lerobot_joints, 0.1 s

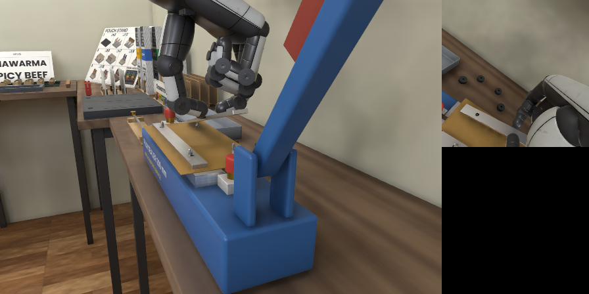R joints 18 -9 105 -2 57 -38, 572 -100 104, 0 0 -100, 100 -1 0, 3, tips 26 48 155, 26 81 157, 9 64 90, -14 60 80, -32 59 73. Torso joints 203. Base. Camera 411 -507 205, 37 88 -31, 92 -39 0
{"j1.pos": 17.6, "j2.pos": -8.8, "j3.pos": 104.7, "j4.pos": -1.9, "j5.pos": 57.4, "j6.pos": -38.2, "grip.pos": 2, "thumb_x.pos": 25.7, "thumb_y.pos": 48.2, "thumb_z.pos": 155.3, "index_x.pos": 26.4, "index_y.pos": 80.6, "index_z.pos": 156.8, "middle_x.pos": 9.1, "middle_y.pos": 64.2, "middle_z.pos": 89.6, "ring_x.pos": -14.0, "ring_y.pos": 60.5, "ring_z.pos": 79.6, "little_x.pos": -31.6, "little_y.pos": 59.1, "little_z.pos": 72.8, "t1.pos": 202.8, "forward.pos": 0.0, "left.pos": 0.0, "turn_left.pos": 0.0}

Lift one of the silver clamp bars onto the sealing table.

{"j1.pos": 17.6, "j2.pos": -8.7, "j3.pos": 104.6, "j4.pos": -1.9, "j5.pos": 57.6, "j6.pos": -38.2, "grip.pos": 0, "thumb_x.pos": 26.7, "thumb_y.pos": 59.3, "thumb_z.pos": 150.2, "index_x.pos": 27.9, "index_y.pos": 71.0, "index_z.pos": 151.9, "middle_x.pos": 9.1, "middle_y.pos": 64.2, "middle_z.pos": 89.5, "ring_x.pos": -14.1, "ring_y.pos": 60.8, "ring_z.pos": 79.3, "little_x.pos": -30.7, "little_y.pos": 59.2, "little_z.pos": 73.4, "t1.pos": 202.8, "forward.pos": -0.1, "left.pos": 0.0, "turn_left.pos": 0.0}
